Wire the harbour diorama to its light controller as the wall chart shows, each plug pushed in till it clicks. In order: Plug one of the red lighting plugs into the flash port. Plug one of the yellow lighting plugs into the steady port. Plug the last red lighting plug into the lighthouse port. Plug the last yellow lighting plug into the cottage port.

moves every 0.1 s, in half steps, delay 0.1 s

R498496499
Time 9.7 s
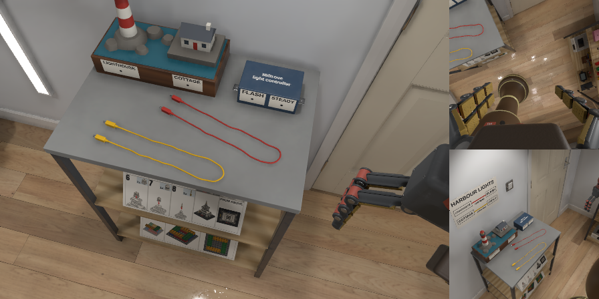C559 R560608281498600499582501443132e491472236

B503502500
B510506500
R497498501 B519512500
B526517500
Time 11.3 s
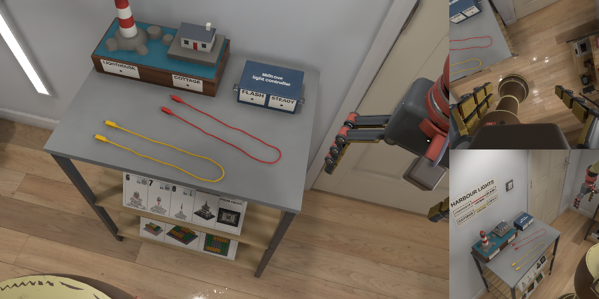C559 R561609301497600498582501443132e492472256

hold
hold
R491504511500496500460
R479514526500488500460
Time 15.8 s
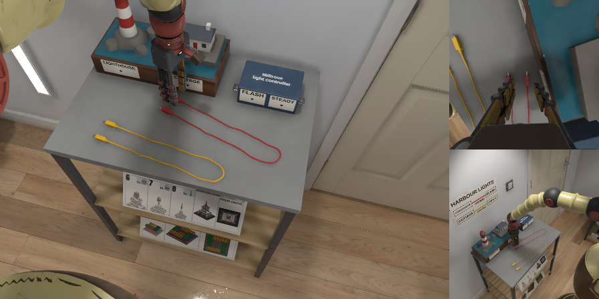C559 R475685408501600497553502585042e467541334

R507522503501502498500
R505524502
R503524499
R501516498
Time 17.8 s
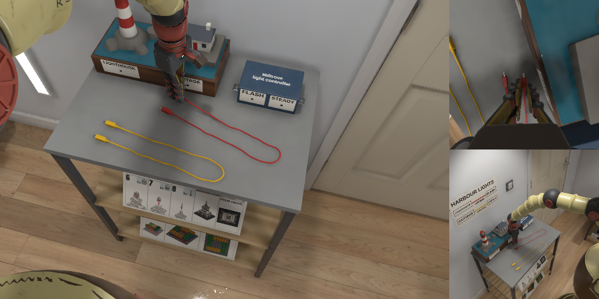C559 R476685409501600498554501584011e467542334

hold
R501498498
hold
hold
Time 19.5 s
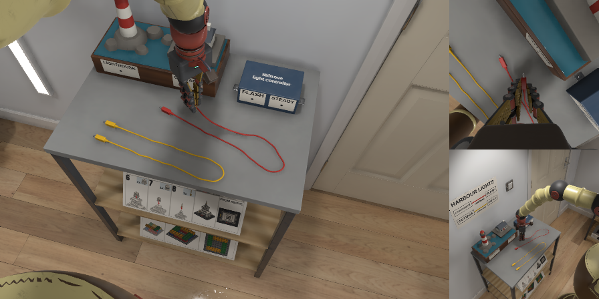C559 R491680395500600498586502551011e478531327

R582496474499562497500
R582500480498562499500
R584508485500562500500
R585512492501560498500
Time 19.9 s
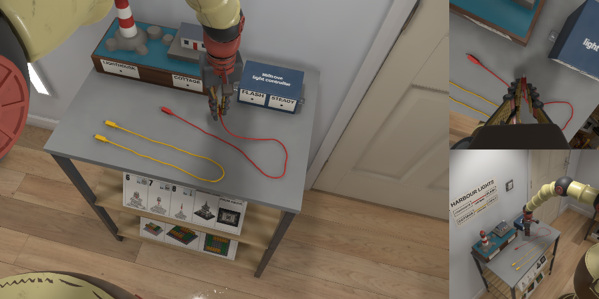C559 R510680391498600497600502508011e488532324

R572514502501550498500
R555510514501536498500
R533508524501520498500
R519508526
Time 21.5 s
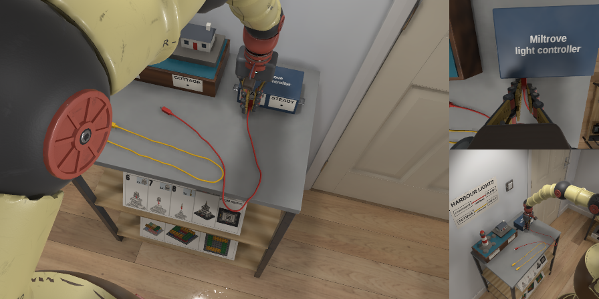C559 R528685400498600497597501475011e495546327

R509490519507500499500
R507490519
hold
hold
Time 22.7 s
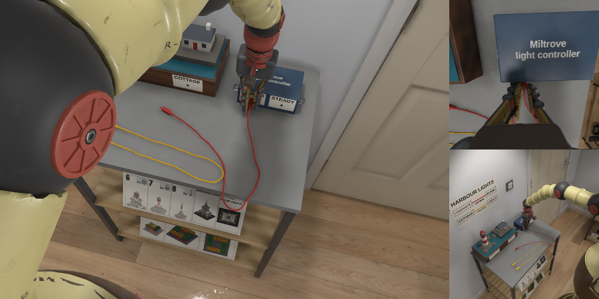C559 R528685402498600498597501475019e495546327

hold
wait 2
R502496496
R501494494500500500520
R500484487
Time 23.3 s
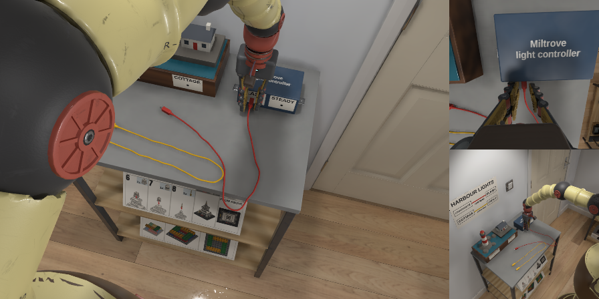C559 R528685401498600498597501475024e495545327

R492472479
R466460473500488500500
R433456469500474500500
R401468472500458500500
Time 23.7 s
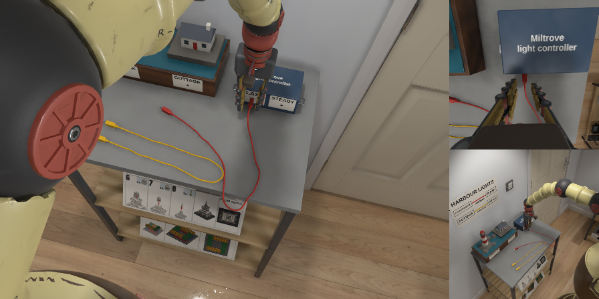C559 R523680397499600498598501480041e491535325

R378484478500448500500
R368494482499442502500
R369492484499440502500
R369494484499440502500
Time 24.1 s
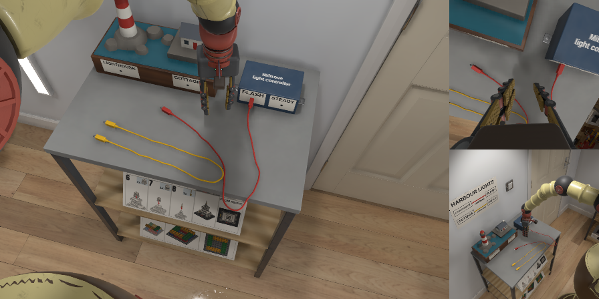C559 R497677393500600498598501518044e477527325

R368496486499440502500
R369498484499442502500
R371498485499442502500
R371502485499440502500
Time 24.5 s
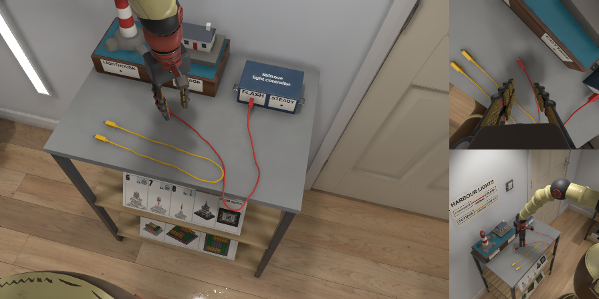C559 R468677390501600498582501558044e460523326

R371508485499440502500
R378510488499446502500
R395508489501454503500
R425506492501466503500
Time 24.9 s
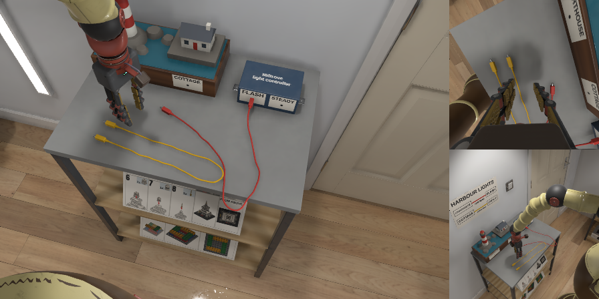C559 R441679387502600497552501586044e445524326

R455502493501478503500
R480498495499488502500
hold
hold
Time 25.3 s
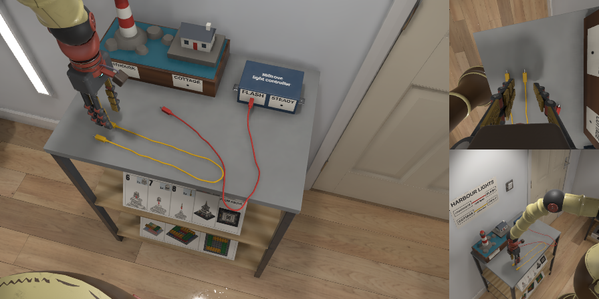C559 R433680386502600497538502592044e441525326

hold
R501508498502502501483
R502520496
R503534497
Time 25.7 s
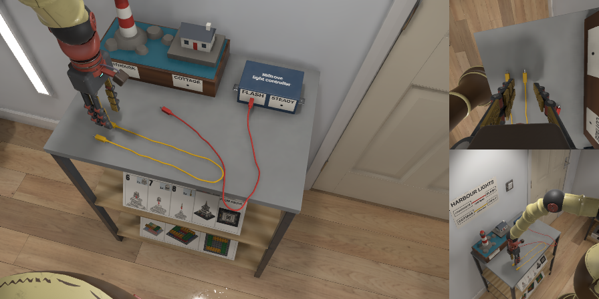C559 R433682386501600498539502592044e441527327

R503538499
R503538497
R501526498
R502512496
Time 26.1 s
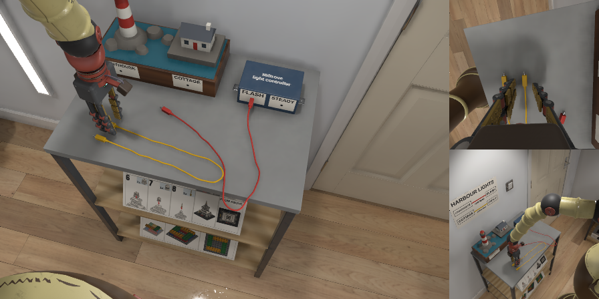C559 R433690386501600498539502592031e442533329

hold
hold
R502496496500500500473
hold
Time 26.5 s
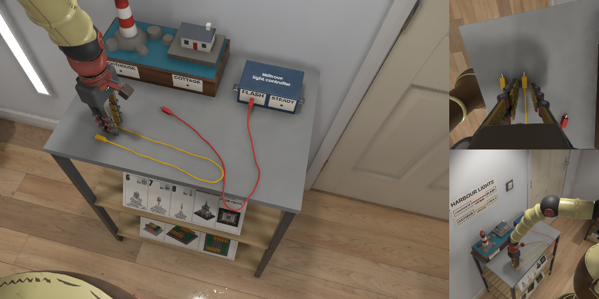C559 R433691386501600498539502592027e442534329

hold
R499496497
hold
hold
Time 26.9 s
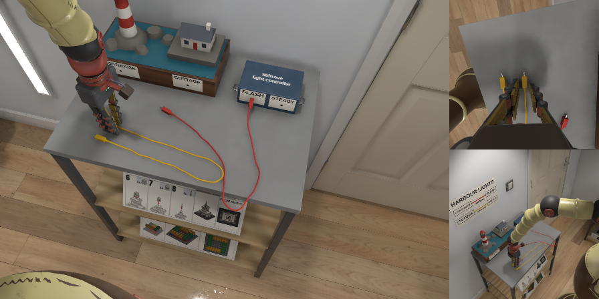C559 R433691386501600498539502592015e442534329

hold
hold
R501492498
R501480498
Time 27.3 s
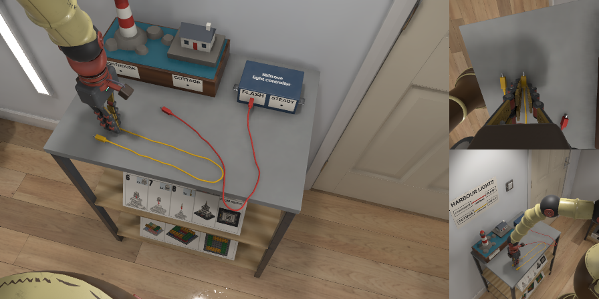C559 R433691386501600498539502592011e442533329

R499466497
R499458497
R501460498
R501474498
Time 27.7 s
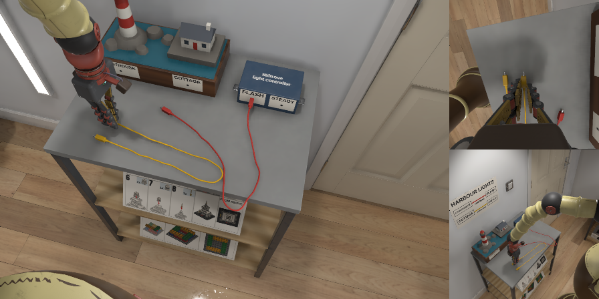C559 R433684386501600498539501592011e442528327

R501488498
hold
hold
hold
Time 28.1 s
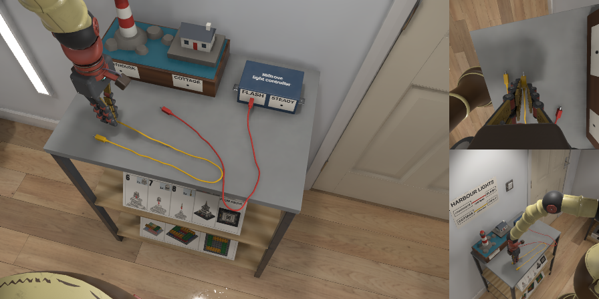C559 R433683386501600498539502592011e442527327

hold
R517492497500506500500
R537490497500514500500
R570488497500526500500
R595488495500536500500
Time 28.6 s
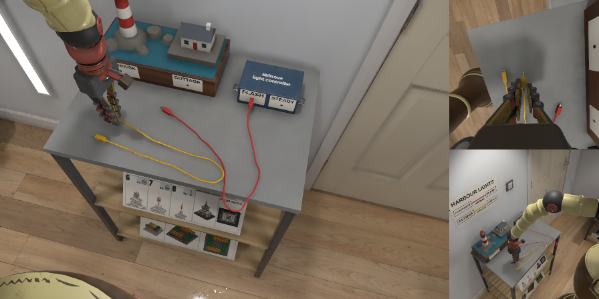C559 R438682386501600497545502589011e446526327

R617484494500542500500
R629484493501546498500
R636486492501550498500
R638490492499552497500
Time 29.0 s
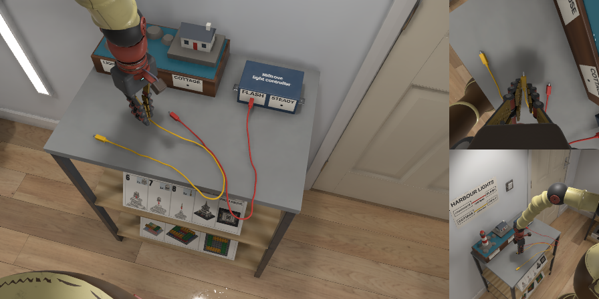C559 R460680386500600497568502574011e458524326

R635494493499550497500
R630496493499550497500
R630496495501552498500
R632496494501552498500
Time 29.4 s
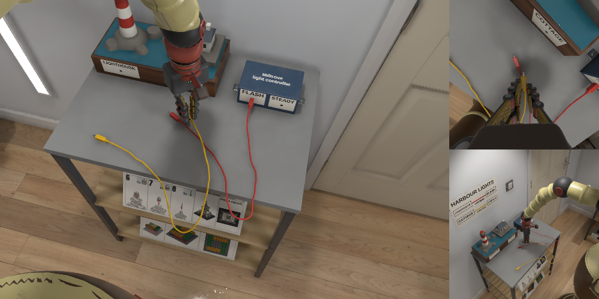C559 R492679386499600497592502540011e479526323

R633502492501550498500
R632506494501550498500
R633508492499550497500
R632510494499548497500
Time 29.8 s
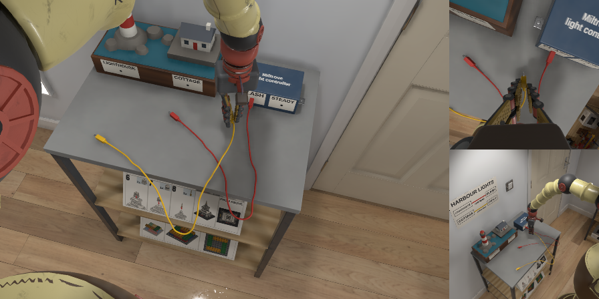C559 R521681385498600497600502503011e495532321

R616510500501542498500
R593512509501534498500
R557510519501520498500
R529506524
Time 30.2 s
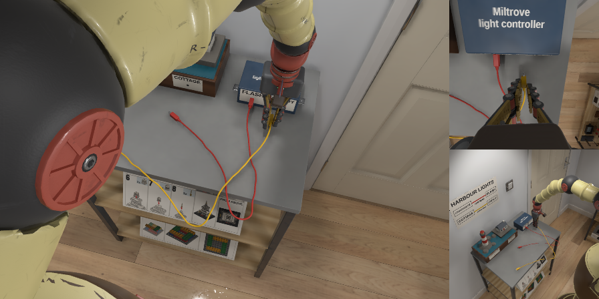C559 R542683386497600497597502477011e505540320

R509500519
hold
hold
R500496496
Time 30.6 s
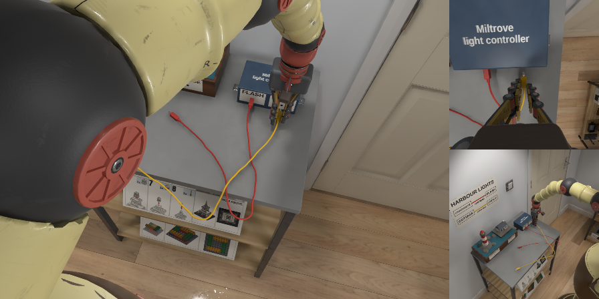C559 R546685390498600497597501474011e506544321

R501498498
R504498506
R507498514
R507498519
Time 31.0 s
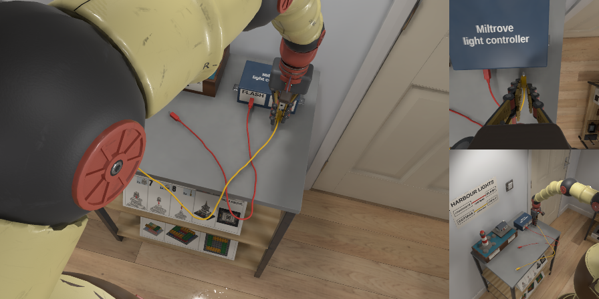C559 R547685391498600498597501474011e506546322

R506498516
R505496513503500499500
R507494514
R508494517505500498500
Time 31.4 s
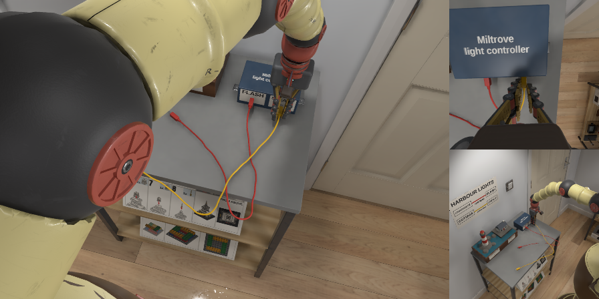C559 R548685394498600498597501474011e506549323

R509492519
R508492517
hold
hold
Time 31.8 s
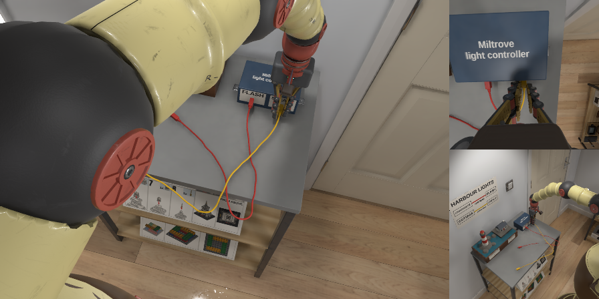C559 R548685396498600498597502475011e506550323

R504492506
R502494501503500499500
R502494496
R501494494500502500514
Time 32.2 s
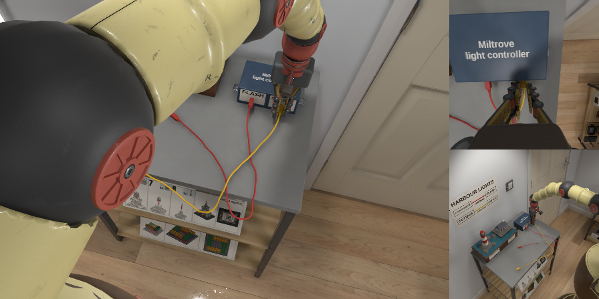C559 R548685396498600498597502475011e506550323

R501494494500502500513
hold
hold
hold
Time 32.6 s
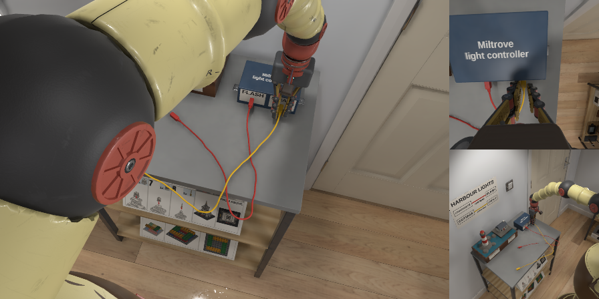C559 R548685395498600498597502474021e506549323

hold
hold
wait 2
R497486488500500500520
R492472479500498500500
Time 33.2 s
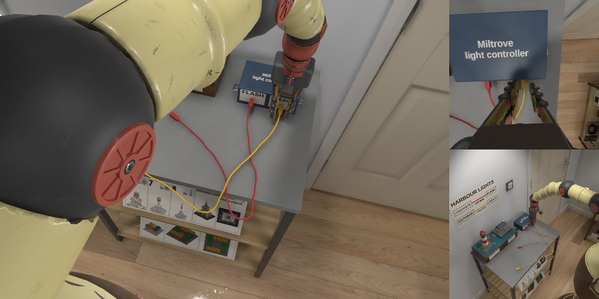C559 R548685395498600498597501474024e506549323

R473458472501490498500
R448454470500480500500
R414466476500466500500
R389482487500454500500
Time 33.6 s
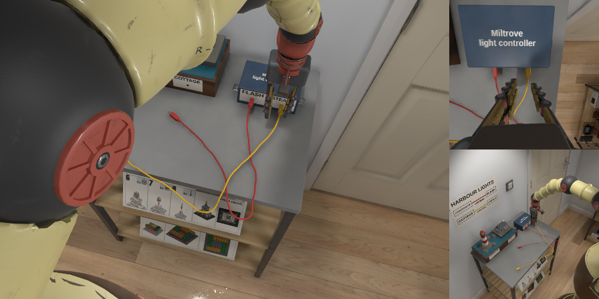C559 R540677390499600498599501484041e501534320

R375494500497448501500
R376496507497446501500
R379498511499446502500
R381500510501446503500
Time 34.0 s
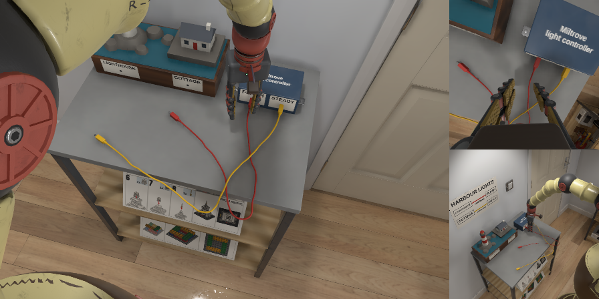C559 R517677390500600497599500517044e490530323

R381502510501446503500
R383504506499446502500
R394506507500452500500
R408508504500458500500
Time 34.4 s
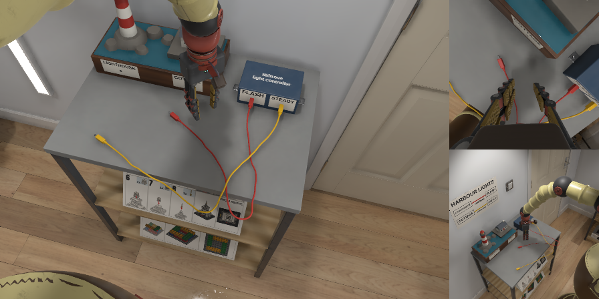C559 R488678392501600497582501557044e473527326

R435508499499468502500
R460504497501480503500
R484500497501492503500
hold
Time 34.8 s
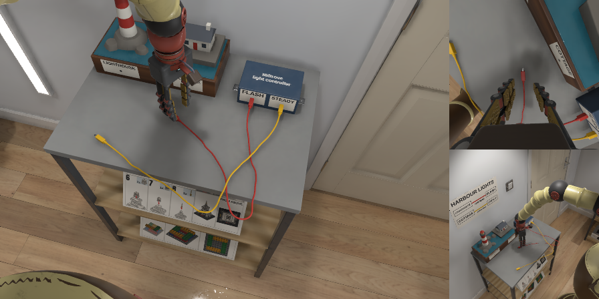C559 R475680393501600497569501572044e467528327

hold
hold
hold
hold
R502508496500500500483
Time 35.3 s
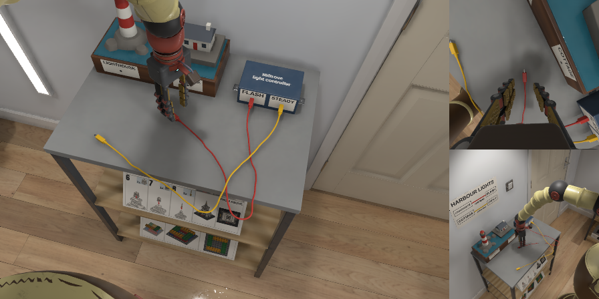C559 R475680393501600497569501573044e467528328

R502522496
R501536498500502500500
R502538501
R501534498
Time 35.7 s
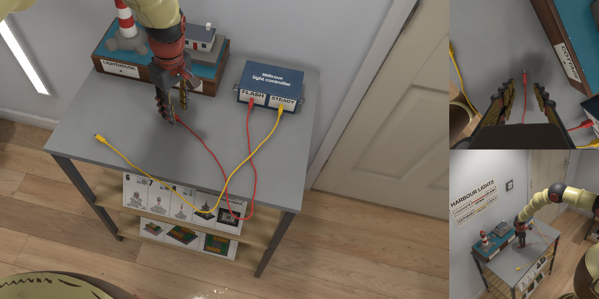C559 R475686393501600497569502572044e467534330

R502524496
R502510496
hold
hold
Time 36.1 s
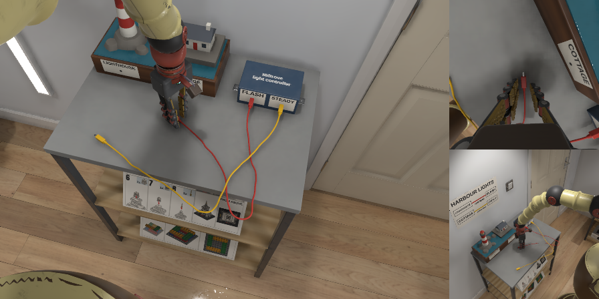C559 R476691393501600497569502572027e468537330

R499496497500500500473
hold
hold
hold
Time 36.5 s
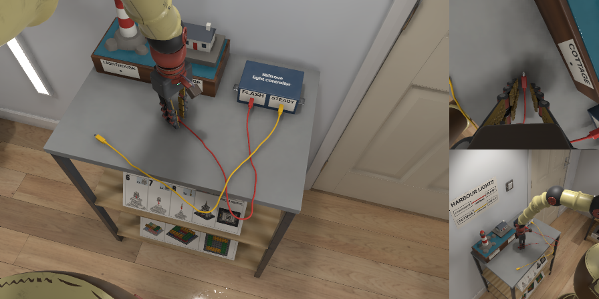C559 R476691393501600497569502572027e468537330

hold
hold
hold
hold
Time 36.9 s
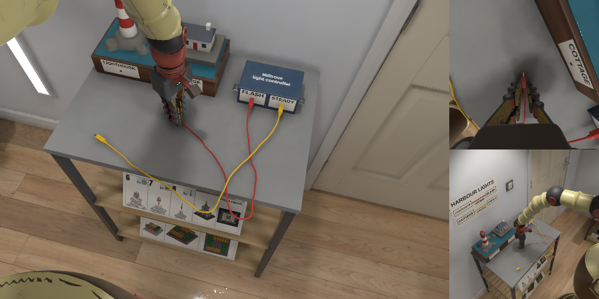C559 R476691393501600497569502572011e468537330

R502494496
R502482496
R502468496
R500458496
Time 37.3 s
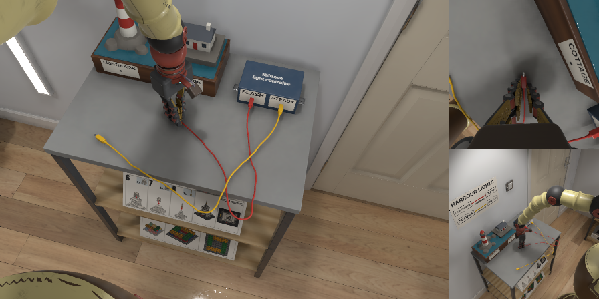C559 R476689393501600497569501572011e468535330

R500458496
R500474496
hold
R501498498
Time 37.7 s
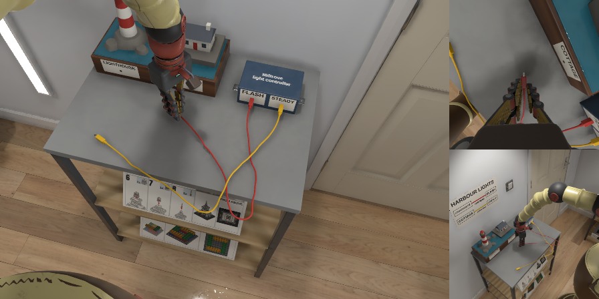C559 R476683392501600497569501572011e467531328

hold
hold
hold
R488492501502508501500
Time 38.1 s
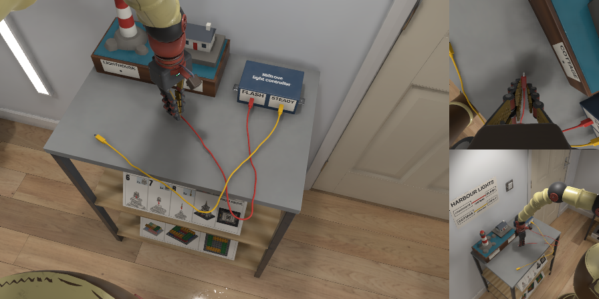C559 R476683393501600497569502572011e467530328

R474490510502518501500
R452486518500532500500
R436486526500542500500
R416484534500552500500
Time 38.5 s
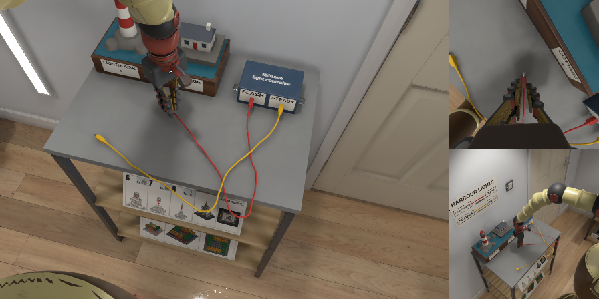C559 R469682396500600497581501559011e462530329

R404486537500560500500
R402488541502564501500
R406494538502564501500
R405502540501562503500
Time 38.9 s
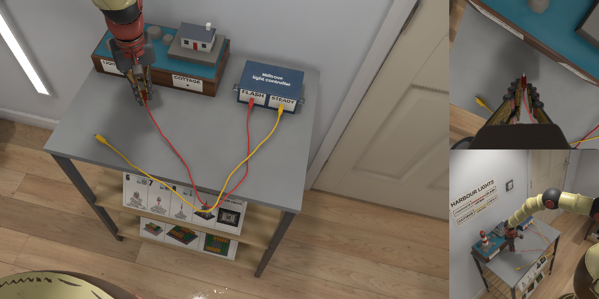C559 R452680404500600497597501526011e452532332

R404510542501560503500
R423516544502552501500
R447514544502540501500
R475510539501522503500
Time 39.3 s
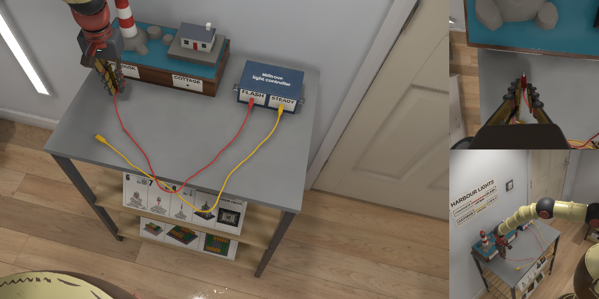C559 R434682414499600497599500484011e442541335

R497504531
R505500518502500501500
hold
hold
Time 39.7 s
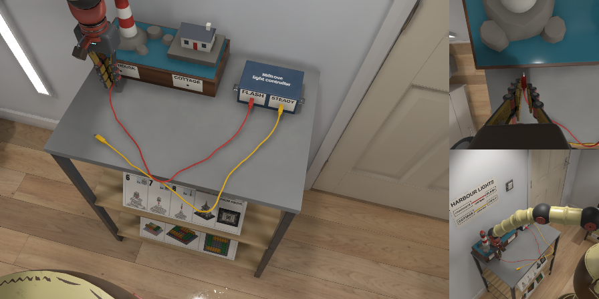C559 R432685421498600497597501474011e440548338

hold
hold
R502498505
R505498513
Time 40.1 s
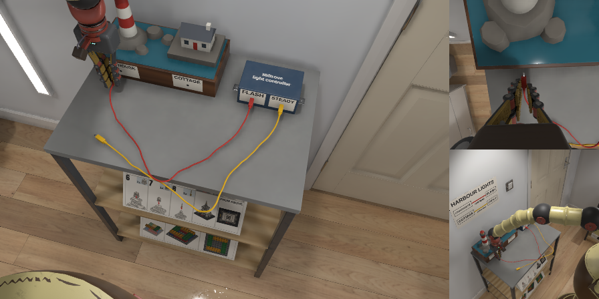C559 R431685421498600498597501475011e440548337

R508496517
R506494516
R505494513
R507494514503500499500
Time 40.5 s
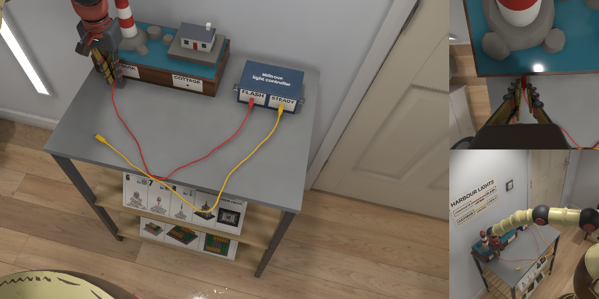C559 R432685425498600498597501475011e441552339

R507494519
R506492520505500498500
hold
hold
